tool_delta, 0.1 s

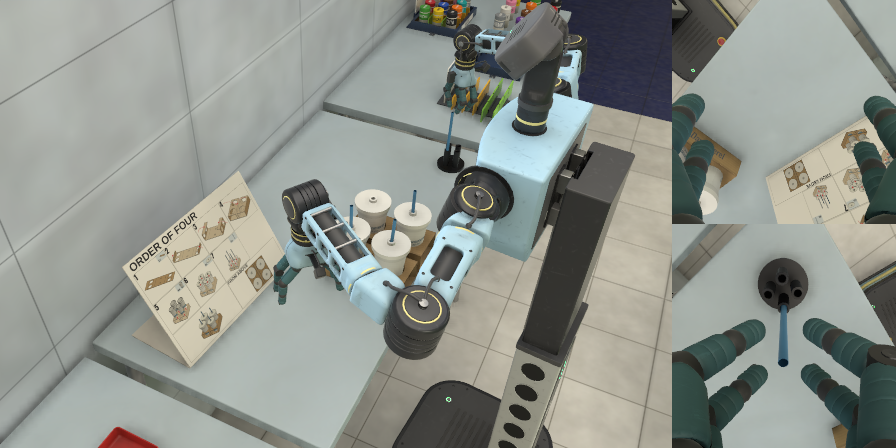R 385 1093 1803, 0 100 0, 44 0 -90, 24, tips 18 -20 131, 19 20 131, -19 20 131, -19 -20 131. L -50 990 938, 0 100 0, -95 0 -32, 105, tips 18 60 131, 19 -60 131, -19 -60 131, -19 61 131. Base. Camera 1325, 0 66 75, 100 0 0

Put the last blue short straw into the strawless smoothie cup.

R500500527500500500499t500500500i500500500m500500500r500500500 L500500500500500500499i500500500m500500500r500500500 B500500500
